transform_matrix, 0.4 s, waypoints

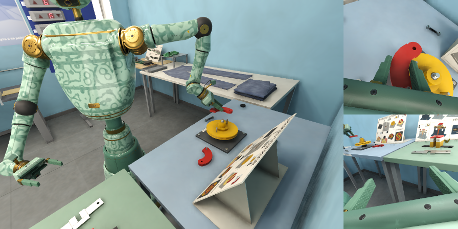R 385 -164 43, 15 99 -7, 99 -14 7, 110. L 6 671 141, 8 77 -63, 99 -12 -2, 37. Base. Camera 845 453 590, -86 -8 -50, -5 100 -7
right matrix: -0.062 0.987 0.147 0.385 0.081 -0.142 0.987 -0.164 0.995 0.073 -0.071 0.043; gripper: 0.110
left matrix: 0.087 0.993 0.079 0.006 0.625 -0.116 0.772 0.671 0.776 -0.018 -0.631 0.141; gripper: 0.037
base: 0.000 0.000 0.000

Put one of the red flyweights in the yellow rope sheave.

right matrix: -0.063 0.987 0.148 0.385 0.080 -0.142 0.987 -0.165 0.995 0.074 -0.070 0.043
left matrix: 0.082 0.993 0.083 0.005 0.617 -0.116 0.778 0.670 0.783 -0.013 -0.622 0.143; gripper: 0.027
base: 0.017 -0.014 0.000
